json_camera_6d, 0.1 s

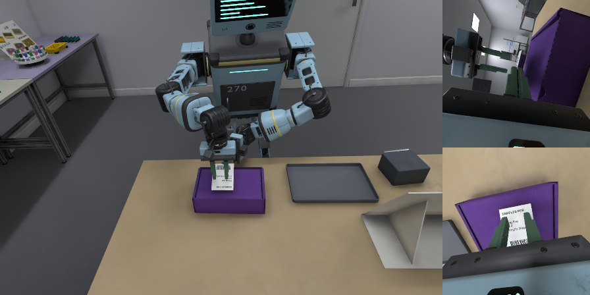R -3 93 946, 7 86 51, -100 3 9, 30. L 16 57 1041, -43 55 -72, 7 81 59, 0. Base. Camera 782, -6 -80 -60
{"right": {"position": [-0.003, 0.093, 0.946], "rotation": [-0.063, 0.515, -0.855, -0.995, 0.031, 0.092], "gripper": 0.030}, "left": {"position": [0.016, 0.057, 1.041], "rotation": [-0.903, -0.202, 0.380, 0.066, 0.808, 0.585], "gripper": 0.000}, "base": [0.000, 0.000, 0.000]}

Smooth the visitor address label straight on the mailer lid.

{"right": {"position": [0.003, 0.096, 0.948], "rotation": [-0.063, 0.511, -0.857, -0.995, 0.031, 0.092], "gripper": 0.030}, "left": {"position": [0.016, 0.057, 1.041], "rotation": [-0.903, -0.202, 0.380, 0.067, 0.807, 0.586], "gripper": 0.000}, "base": [0.000, 0.000, 0.000]}
